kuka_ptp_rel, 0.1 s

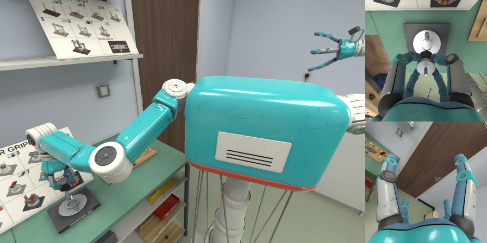R joints 43 56 20 120 -64 74 -90, 363 -235 620, 31 94 -14, 94 -33 -8, 126, tips 0 -73 123, 72 0 123, 0 72 123, -72 0 123. L joints -63 21 77 90 -116 97 -57, -256 656 161, -1 0 -100, 91 41 -1, 30, tips 0 21 123, 22 0 123, 0 -22 123, -22 0 123. Torso joints 587. Base. Camera -559 65 668, 85 28 -45, 31 -95 1

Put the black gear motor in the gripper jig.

R: PTP_REL {A1 -0.14, A2 -0.06, A3 0.08, A4 0.01, A5 0.01, A6 0.03, A7 -0.10}
L: PTP_REL {A1 1.60, A2 -0.73, A3 -0.79, A4 -1.11, A5 -1.79, A6 -1.37, A7 -0.88}
L: GRIP(15.5)
